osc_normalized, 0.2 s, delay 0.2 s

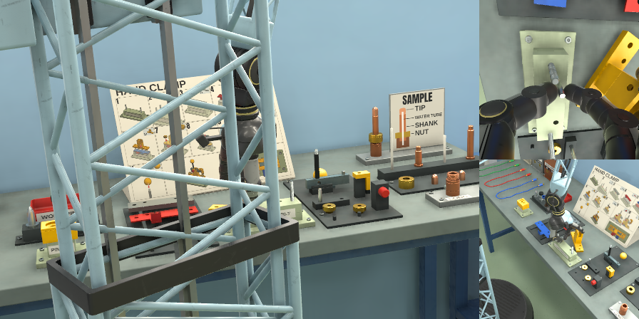R 280 -394 73, 14 -7 -99, 91 -39 15, 6, tips 0 -14 175, 30 97 176, 0 15 178, -30 108 170. Camera -952 478 585, 79 -55 -28, -59 -81 -7

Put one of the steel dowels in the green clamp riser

[0.000, 0.000, 0.000, 0.000, 0.000, 0.000, 0.68, 0.000, -0.056, 0.000, 0.000, 0.102, -0.063, 0.000, 0.041, -0.002, 0.000, 0.065, -0.040]
